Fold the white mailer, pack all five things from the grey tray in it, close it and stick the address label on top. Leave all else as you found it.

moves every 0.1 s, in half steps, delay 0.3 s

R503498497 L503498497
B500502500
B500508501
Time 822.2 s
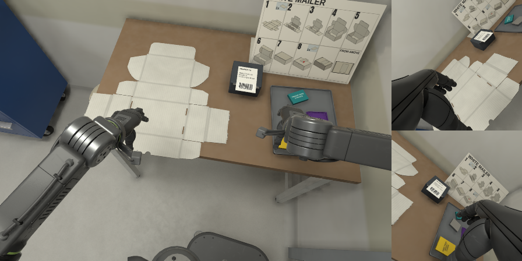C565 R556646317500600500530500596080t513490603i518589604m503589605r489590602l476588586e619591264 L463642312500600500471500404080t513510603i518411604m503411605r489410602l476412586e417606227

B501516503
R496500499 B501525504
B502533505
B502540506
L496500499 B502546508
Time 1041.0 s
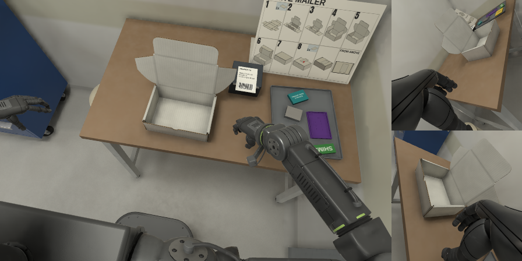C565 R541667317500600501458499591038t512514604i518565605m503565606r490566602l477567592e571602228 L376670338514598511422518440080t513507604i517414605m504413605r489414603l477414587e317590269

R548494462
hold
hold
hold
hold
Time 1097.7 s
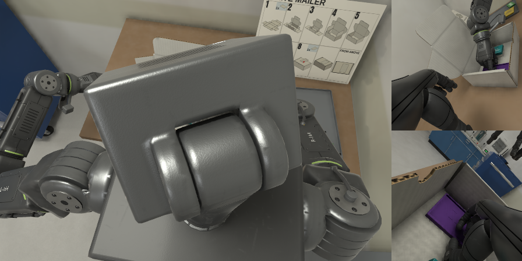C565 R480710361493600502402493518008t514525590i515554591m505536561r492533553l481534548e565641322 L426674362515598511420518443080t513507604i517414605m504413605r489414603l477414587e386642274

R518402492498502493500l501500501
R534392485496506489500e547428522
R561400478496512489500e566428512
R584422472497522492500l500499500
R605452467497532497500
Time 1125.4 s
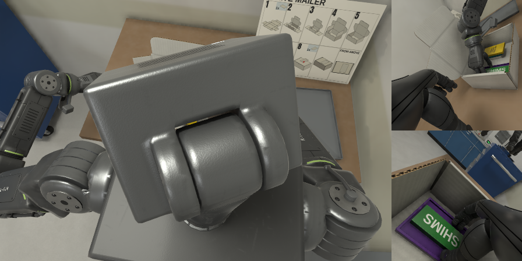C565 R472707366500600500402500522043t513510604i520566605m505567604r492536547l482535543e554641323 L426674362515598511420518443080t513507604i517414605m504413605r489414603l477414587e386642274

R528392489m499500500
R548392481t500501500m500498501r500500501l500500501
R569404472t500501501r500498505l500498504e591450507
R594430465500502500500i500501500r500499504l500499503e609460493
R615456459500504500500t500501500r500498503l501498503
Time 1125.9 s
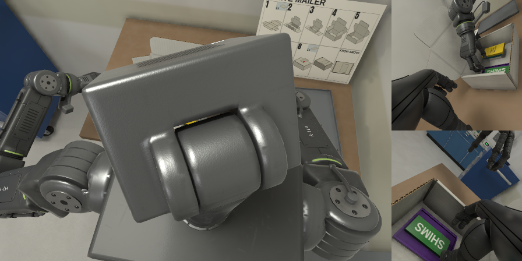C565 R476690366500600500402500522044t513511604i520566605m504568605r492536547l482535543e563634326 L426674362515598511420518443080t513507604i517414605m504413605r489414603l477414587e386642274

R626474455499506502500r500500504l501499504
R630482453499508504500r500500504
R630488450499510504500
R620492453499512504500
R584496464r500500501
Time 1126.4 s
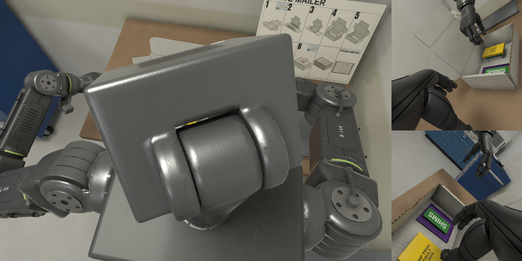C565 R498680358498600501403498525042t513512604i520567605m505567605r492534554l482532549e588628322 L427674362515598511420518443080t513507604i517414605m504413605r489414603l477414587e386642274

hold
hold
hold
hold
hold
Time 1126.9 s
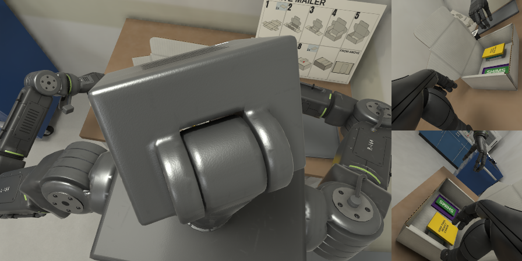C565 R513679352496600501405496530042t513512604i520567605m505567605r492534555l482532550e603628312 L427674362515598511420518443080t513507604i517414605m504413605r489414603l477414587e386642274

B497503500
B489511500
R500498497 B478522500
B468531501
B461538501
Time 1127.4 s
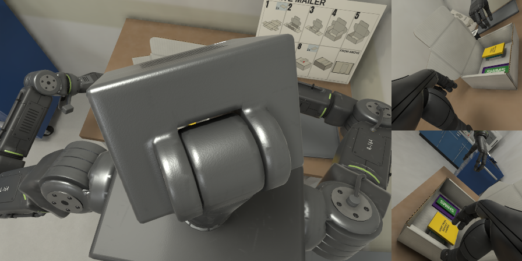C565 R512679352496600501405496530042t513512604i520567605m505567605r492534555l482532550e601628311 L425674361514598510420517443080t513507604i517414605m504413605r489414603l477414587e384642273

B458542501
B458542501
B462538501
B469531500
B478522500
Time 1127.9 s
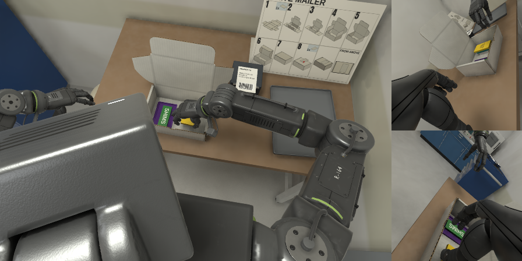C565 R488679335497600501405497530042t513512604i520567605m505567605r492534555l482532550e578627295 L401674344515598511420518443080t513507604i517414605m504413605r489414603l477414587e362642257

B489510500
hold
hold
hold
hold
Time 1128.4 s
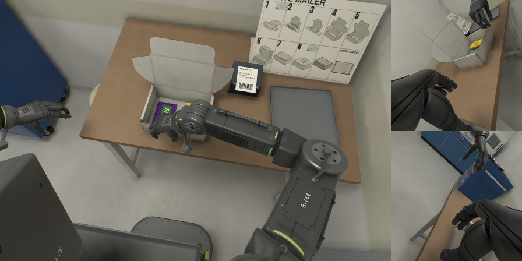C565 R477679327497600501405497530042t513512604i520567605m505567605r492534555l482532550e567627287 L390674336515598511420518443080t513507604i517414605m504413605r489414603l477414587e351642249

hold
hold
hold
hold
hold
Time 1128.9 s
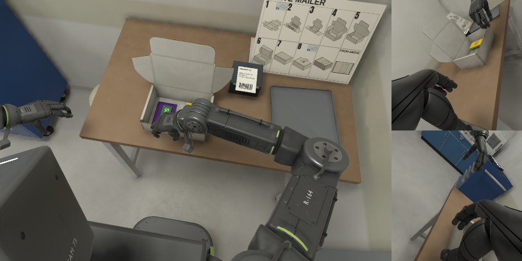C565 R477679327497600501405497530042t513512604i520567605m505567605r492534555l482532550e567627287 L391674336515598511420518443080t513507604i517414605m504413605r489414603l477414587e351642249

Lt500501500i501499500
Lt500502499i501498499m500499500r500499500
Lt500503499i500497499m500498500r500498500l500499500
Li500497499m500497500r500497500l500498499
hold
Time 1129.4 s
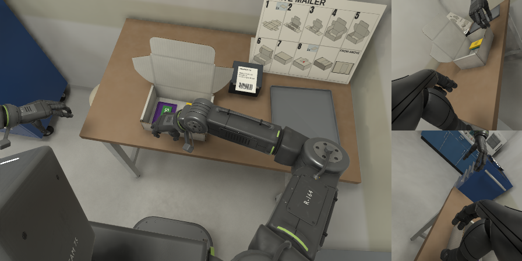C565 R478679327497600501405497530042t513512604i520567605m505567605r492534555l482532550e567627287 L391674336515598511420518443080t513509604i518414605m504413605r489413603l477414587e351642249

hold
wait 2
R528500513 L541482514501494498500t500492501i500504501m500505500r500504500l500503502
R555502528t500510499i499495499m500495499r500500499 L579466531503486497500t500486501i500510501m500511500r500510500l500507504
R580504542t500502500i500498500m501498500r500499500 L613450544503482497500t500485501i500513501m500513501r500511500l500509504
R587506546t500509499i500495500m500496499r500500499 L624446549504480495500t500488500i500511500m500512500r500511500l500510504
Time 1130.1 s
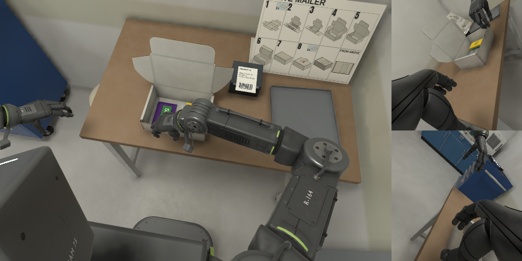C565 R478679327497600501405496530042t513512604i520567605m505567605r492534555l482532550e568627287 L391674336515598511420518443080t513510603i518411604m504411605r489411602l477412586e351642249

R586506547502498501500t500498501i500500501m500500501r500500501l500500501 L626444550504480495500t500495500i500510500m500512500r500511500l500509502e523508593
R583506548 L623444550505480494500t500495500i500503500m500505500r500509500l500508501e543528600
R583508548i500501500m500501500 L623444550505478494500i500504500m500504500r500504500e565544606
R584508546500500503500 L623446553507478495500t500495500i500501500m500501500r500502500e582548610
R587508546 L626446553505478497500t501484498i500507499m500504499e594544612
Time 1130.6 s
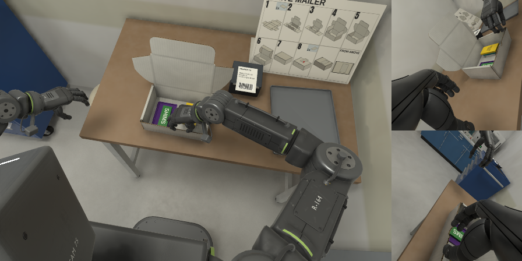C565 R493680336496600501405496529033t513517604i520563606m505563605r492534555l482532550e573626282 L413665346515598513428520433050t513492605i518429606m504430605r489428603l477427591e353642266

R583506542 L619450549505480497500t500499500i500501500m500501500e586520606
R559504530 L588462533t500504500i500501500e558504576
Li500499500
L516490503503498497500
hold
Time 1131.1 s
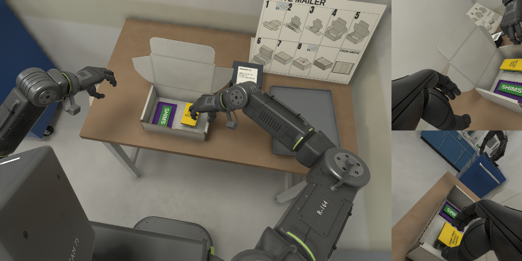C565 R510682346494600501404495529036t513515605i520563605m505564605r492534556l482532550e575626280 L438655358514597518439523424038t513483604i518433605m504433605r489431603l477430591e369648288

hold
hold
hold
hold
R498500499 L498500499
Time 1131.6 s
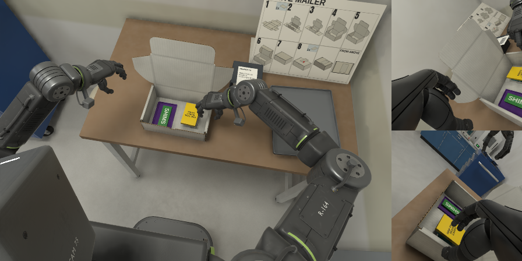C565 R512682348495600501404495529036t513515605i520563605m505564605r492534556l482532550e575626280 L441653359515597520441525423044t513489604i518433605m504432605r489431603l477430591e370648289

hold
hold
L500500497
hold
hold
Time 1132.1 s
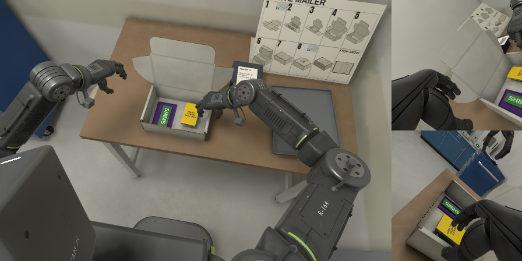C565 R512682348495600501405495529036t513515605i520563605m505564605r492534556l482532550e575626280 L441653359515597520441525423044t513489604i518433605m504432605r489431603l477430591e370648289

hold
Rt500499500i500502501
Rt500494500i500508501m500504501r500499504
Rt500485501i499514501m500512502r499500519l501498512
Rt500479499i498520499m499520501r497523542l499509532
Rt500481498i498517498m498520499r498547541l495536538
Rr499553522l493554521
Rm499506499r500529505l494544503
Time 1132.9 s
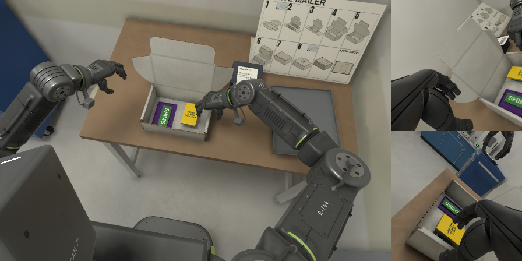C565 R512682348495600501404495529064t513501606i519579607m505576607r491535580l483531566e575626280 L441653359515597520441525423044t513489604i518433605m504432605r489431603l477430591e370648289

Rr500514498l499520496
Rr500507499l501505498
Rt500505501i500494501m500494500r500497499l501493503 L513482506499498502500e508484525
R500498500t500510501i500489501m500489500r500490499l501491504 L536450523497494503500e519456564
Rt500515501i500490500m500488500r500490499l500492503 L560424538495490503500e537430598
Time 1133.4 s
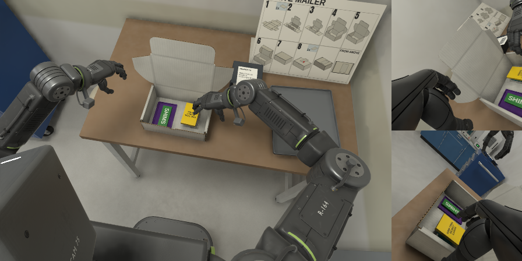C565 R512682348495600501404495529080t513490603i518588605m503589605r489588603l476585587e575626280 L441653359515597520441525423044t513489604i518433605m504432605r489431603l477430591e370648289

R502500501t500512500i500494499m500488500r500489500l500491502 L576412547493488505500e551414610
R502502501t500511500i500493499m500488500r500487500 L586416547495488503500e562406606
R501506498t500511500i500490500m500488500r500488500l500495500 L594420547496488505500e570400597
R500508497t500505500i500490500m500495500r500495500l500496500 L600430546497486503500e579400586
R500510497t500504500i500496500m500496500r500497500l500496500 L607442550499486502500e588402576
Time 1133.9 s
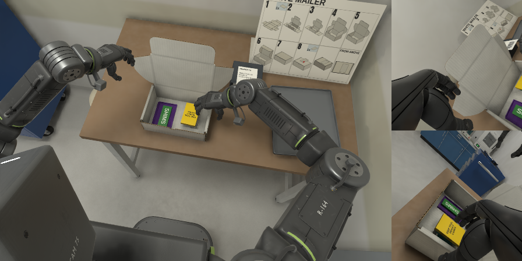C565 R513683348495600501404495529053t513507605i517574606m503571605r490571602l477571592e574626281 L453640367511598516445520419044t513489604i518433605m504432605r489431603l477430591e377635306

R500514497i500498500 L613458550500486500500e593404564
R500520497t501514498i500493499m500495499 L617472548501486498500e598408552
R498528496t500501500i500498500m500499500 L618480544501486498500e604410542
R498534496 L618484541503486500500e611424530
R500538497i500503500 L597500531503488500500e598452518
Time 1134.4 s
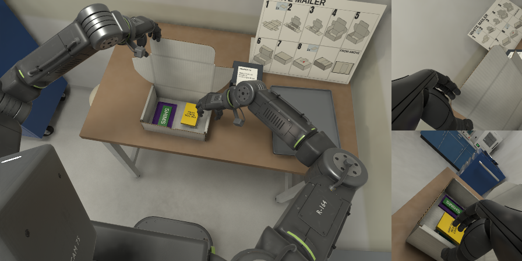C565 R513685348495600501405495529033t513517604i517563605m503563605r490564602l477566592e574628281 L474630377508599515453517413044t513489604i518433605m504432605r489431603l477430591e394615322

R501536498501502498500m500501500 L561524518e564490508
R501530498 L527546505
R498522499 L506560500
R496514499 L498554496
L497536497
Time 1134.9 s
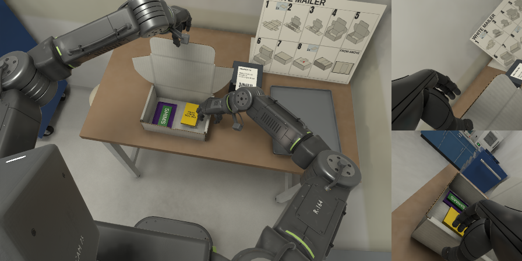C565 R513693348495600501405495530036t513515605i517564605m503563605r490564602l477566592e572631281 L492632384506598516459517410044t513489604i518433605m504432605r489431603l477430591e411606326

L498516496
hold
hold
hold
hold
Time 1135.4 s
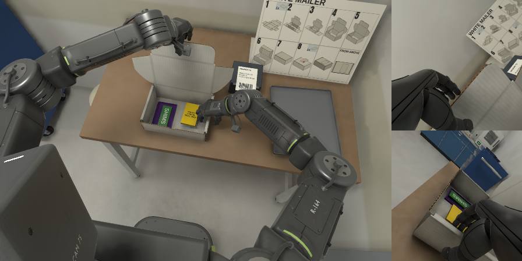C565 R513695348495600501405495530036t513515605i517564605m503564605r490564602l477566592e572632281 L492639384507598517459518410044t513489604i518433605m504432605r489431603l477430591e410611326

hold
hold
R497498497 L497498497
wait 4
Rt500506500i500495500m500495500r500495500l500496500 Lt500495500i500505500m500505500r500505500l500506500
hold
Rt500505500i500495500m500495500r500495500l500496500 Lt500495500i500505500m500505500r500505500l500506500
Rt500505500i500495500m500495500r500495500l500496500 Lt500496500i500505500m500505500r500506500l500506500
Rt500504500i500495500m500495500r500495500l500496500 Lt500496500i500505500m500505500r500506500l500506500
Rt500505500i500495500m500495500r500495500l500495500 Lt500496500i500505500m500505500r500506500l500505500
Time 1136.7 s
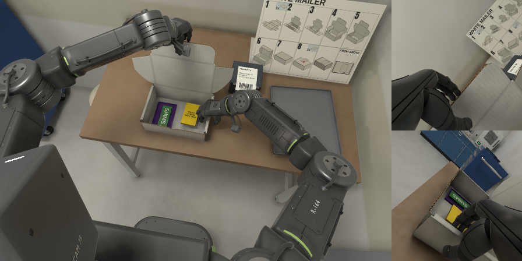C565 R513695348495600501405495530027t513520605i517560605m503559605r490560602l477562592e572632281 L492639384507598516459518410035t513485604i518437605m504437605r489436603l477436591e410611326

Rt500504500i500495500m500495500r500495500l500495500 Lt500496500i500505500m500505500r500506500l500505500
Rt500505500i500495500m500495500r500495500l500494500 Lt500496500i500505500m500505500r500506500l500505500
Rt500505500i500495500m500495500r500495500l500494500 Lt500496500i500505500m500505500r500506499l501505500
Rt500505500i500495500r500500499l500494500 Lt500496500i500505500m500505500r500506499l501505500
Rt500502500i500495500m500500499r500501500 Lt500496500i500505500m500505500r500506500l500505500
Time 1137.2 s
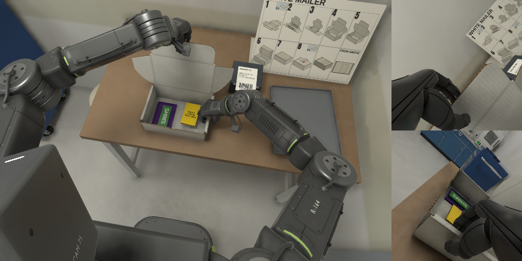C565 R512695348495600501405495530013t513526605i517552605m503552605r490552602l476555592e572632281 L492639384507598516459518410022t513479604i518445605m504444605r489445603l476444592e410611326

Rt500500499i500495500l501500499 Lt500495500i500506500m500506500r500505500l500505500
Rt501517494i500492497m500494498r500499500l501497499 Lt500495500i500506500m500506500r500505500l500505500
Rt503531485i499485493m501490497r500496499 Lt499495500i500506500m500506500r500505500l500505500
Rt506540476i498480488m501488495r501494498 Lt499495500i500505500m500505500
Rt506538477 Lt500495500
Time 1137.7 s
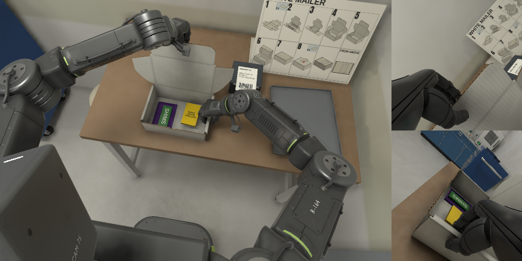C565 R512695348495600501405495530008t513528605i518547606m503550605r489552602l477551592e572632281 L492639384507598517459518410008t513473605i518452606m504453606r489454602l477452592e410611326

Ri498480489m500488494l501496499 Lt501492497i499507497m500502498r501504500l500504500
Lt503477489i498515493m500505496
Rl500496499 Lt505466479i498521489m501509494
Lt505464477i496523488m501510494r501506497
Lt503465478r501507496
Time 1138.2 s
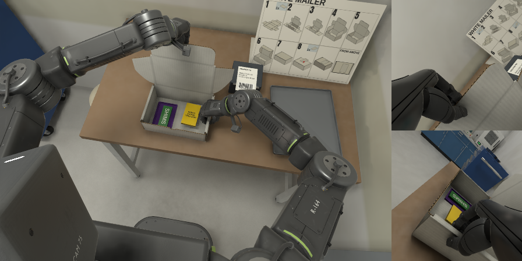C565 R512695348495600501405495529004t513531604i518546605m503548605r490550602l477551592e572632281 L492639384507598516459518410000t513469605i518456606m504458605r490460603l476458592e410611326

L497496497t503467479i496524487
L495496496503500497500i497524487
R500498497 L493500486514498493500
L488502474527498487500
L486506467538498483500
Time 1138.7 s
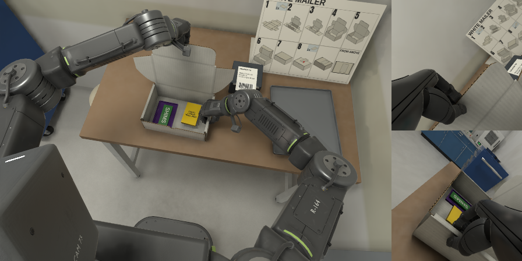C565 R512695348495600502405495529003t513531604i518546605m502548605r490549602l476550592e572632281 L492639384507598516459518410000t514467604i518457606m502459604r489461602l476460592e410611326

L486508464543500481500
L489512470543500481500t503466479r503507496l501502499
Rm502487493r500496499l501496499 L490514475541500480500e464552480
L493518481541500480500e469554478
L493522484542500478500r501506496e476558476
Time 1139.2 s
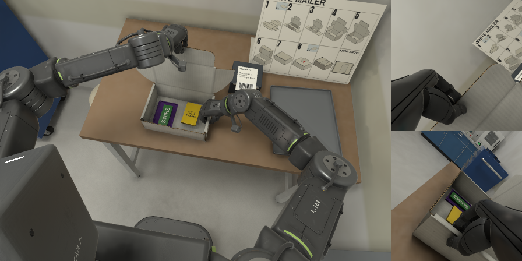C565 R512694348495600502404495529003t513531604i518547605m502548605r490549602l476550592e572632281 L491639379516592537462540417000t514467604i518457606m502459604r489461602l476459592e401618323

L492528485544500480500
L492532485542498478500
L490536484542498478500
L490538481542498478500
L490542478542498478500e497572461
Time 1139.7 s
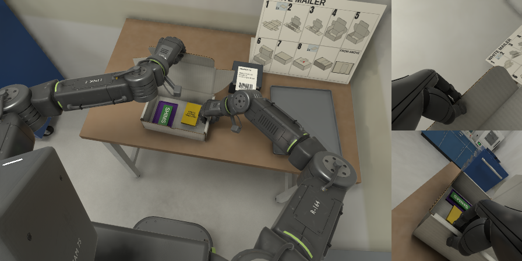C565 R512695348495600502405495529003t513531604i518547605m505548605r490549602l476550592e571632281 L490641376528573562469568433000t514466604i518456606m502459604r490460602l476459592e396629318

L490546478542498478500t502467479r501506497e500566460
L492550482542500478500
L494554489542500478500
L496560499542500478500
L499564510541500480500
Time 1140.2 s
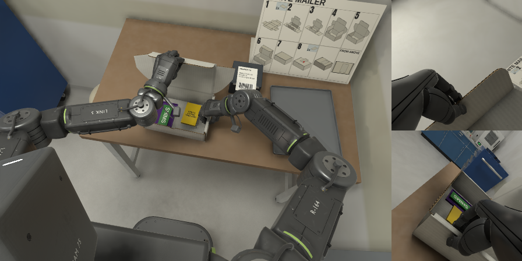C565 R512695348495600502404495529003t513531604i518547605m505548605r490549602l476550592e571632281 L489647373536547581480588457000t513467604i518457606m502458604r490459602l477460591e395643311

L503566521537500482500
L504562530529500485500t503464478i498521489r500506497l499500500
Rt506536478i498479489r500495498l502496499 L502546523516502490500
L498528514507502495500
Li498520489m503513494r502508496
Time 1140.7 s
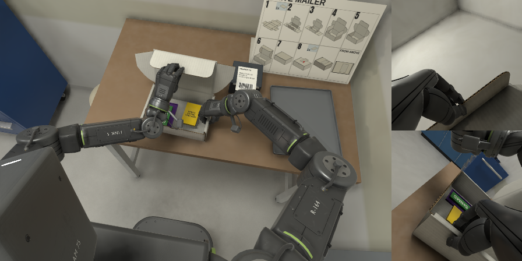C565 R512694348495600502404495529003t513531604i518547605m505548605r490549602l476550592e571632281 L490657374540516590493599486000t513469604i518459605m502458604r490459602l477461591e404651307

hold
hold
Lm501511494l499500500
Rm499486492l501497499 L494500492490500502500
L490482478479500506500
